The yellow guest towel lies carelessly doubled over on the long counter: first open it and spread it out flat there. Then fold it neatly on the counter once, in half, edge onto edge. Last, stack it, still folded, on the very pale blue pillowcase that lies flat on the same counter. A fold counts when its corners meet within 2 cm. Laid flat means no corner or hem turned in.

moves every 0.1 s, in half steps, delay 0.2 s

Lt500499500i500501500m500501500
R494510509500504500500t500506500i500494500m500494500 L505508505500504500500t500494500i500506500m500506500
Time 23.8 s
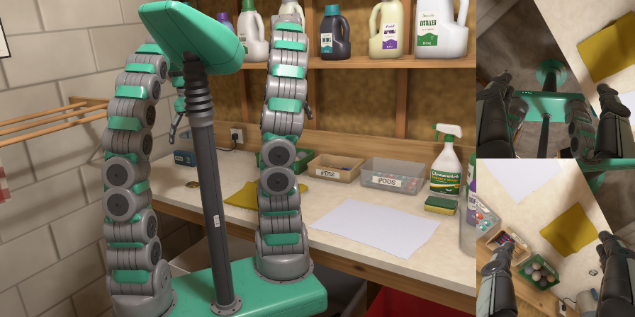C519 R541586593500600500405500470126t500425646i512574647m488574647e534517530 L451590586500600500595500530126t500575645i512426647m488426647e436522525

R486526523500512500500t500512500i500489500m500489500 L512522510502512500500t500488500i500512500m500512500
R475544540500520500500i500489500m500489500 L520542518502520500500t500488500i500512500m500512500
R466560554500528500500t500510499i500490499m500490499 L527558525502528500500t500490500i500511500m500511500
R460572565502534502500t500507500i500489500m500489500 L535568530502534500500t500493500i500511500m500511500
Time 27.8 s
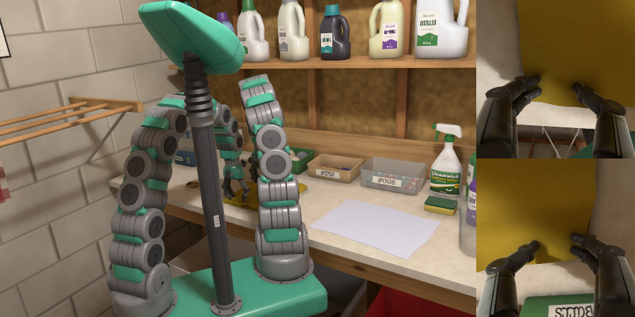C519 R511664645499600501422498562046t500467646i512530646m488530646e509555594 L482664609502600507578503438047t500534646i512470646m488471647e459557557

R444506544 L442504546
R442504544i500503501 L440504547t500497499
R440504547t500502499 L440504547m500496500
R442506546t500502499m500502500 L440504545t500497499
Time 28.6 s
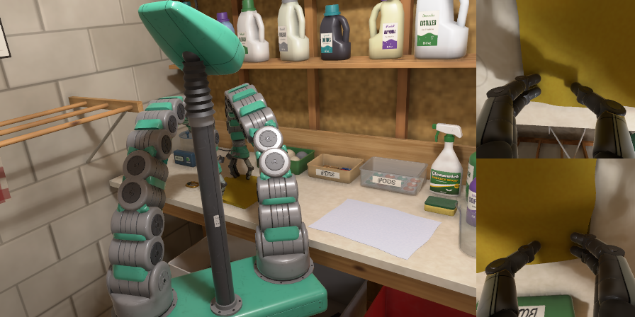C519 R486663664499600501422499562045t500469645i512531647m488531646e495564608 L458663628502600507579503438046t500532645i512469647m488469646e442561571

R486460511 L486462511i500501500
R490444510t500499500i500499500m500499500 L488444511t500501500m500501500
R479434517 L479434518m500502500
R473442520i500498500m500498500 L474442522
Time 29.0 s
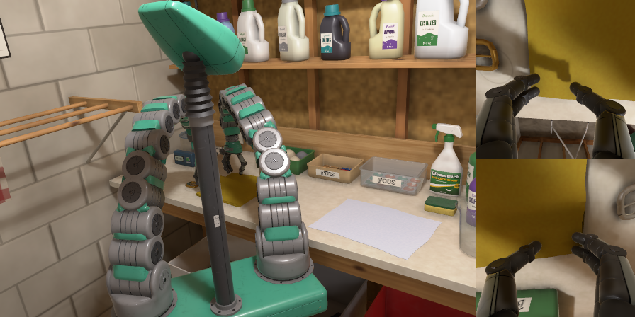C519 R482656668499600501422498562046t500469645i512533647m488533646e494563609 L453656631502600508579503438046t500531645i512468647m488467647e438558571

R474458522 L474460522
R481476516 L480476514
R491494506 L491492506
hold
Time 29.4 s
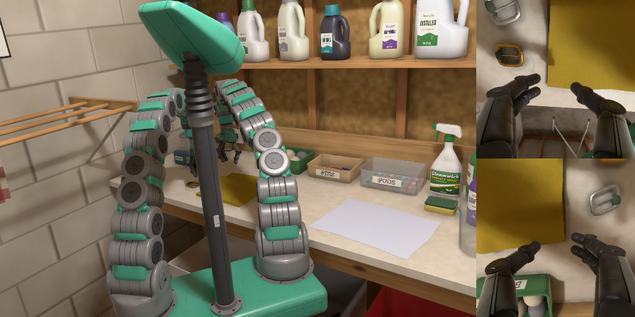C519 R476646672499600501422498562046t500468645i512531647m488531646e493562611 L448646635502600507579503438046t500532645i512469647m488469647e435555572

L500500500
hold
R504512497 L505512497
R511532492 L512532489
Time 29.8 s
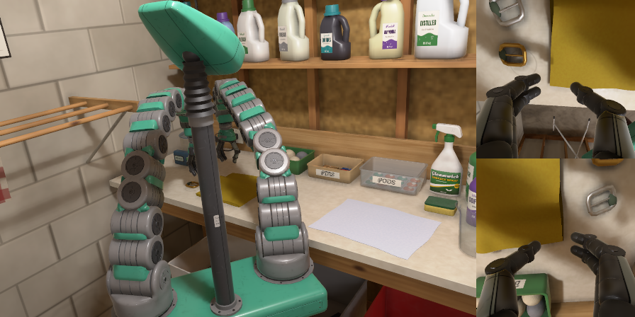C519 R476646672498600501422498562046t500468645i512531647m488531646e493562611 L448646636502600507579503438046t500532645i512469647m488469647e434555572

R514550487 L514550487
R514560487 L514560487
R508556490 L511554492
R504540497 L503542495
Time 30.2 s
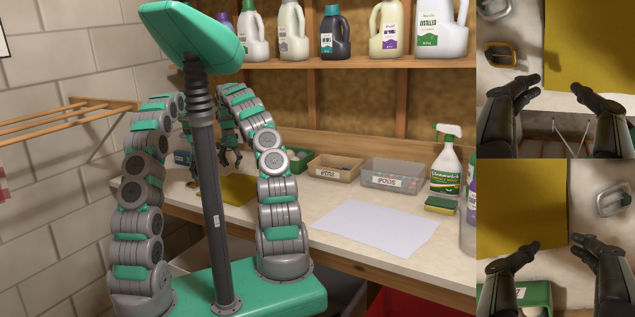C519 R479656669498600501422498562046t500468645i512531647m488531646e493565610 L450656633502600507579503438046t500532645i512469647m488469647e437558573

R502530498 L500530498
R500522500 L500522502
R498514500 L500514502
hold
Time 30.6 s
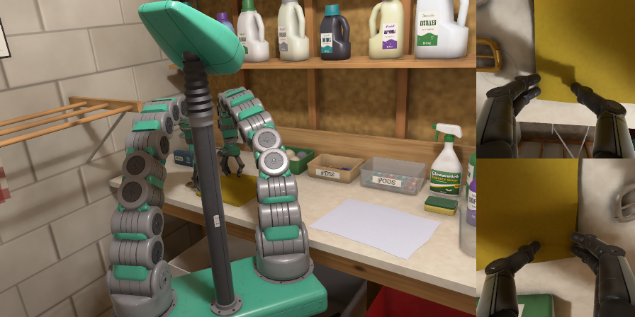C519 R479663669498600501422498562046t500468645i512531647m488531646e492568611 L451663633502600507579503438046t500532645i512469647m488469647e438562574

Rt500500501 Lt500500501
hold
Lt500501501i500501500
R500504500t500505500i500495500m500495500 Lt500495500i500506500m500505500
